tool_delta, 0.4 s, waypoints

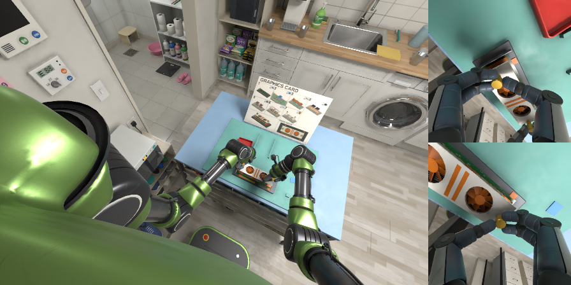R 298 877 316, 0 100 0, 96 1 28, 7, tips 0 -14 128, 12 11 131, -12 10 131. L 156 874 399, 0 100 0, 89 0 46, 7, tips 0 12 128, 12 -11 129, -12 -14 131. Base. Camera 956, 0 85 53, 100 0 0

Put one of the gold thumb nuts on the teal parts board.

R500500496500500501493t500507495i500491495m500492495 L499498499500500500493t500495497i500502499m500508496 B500500500
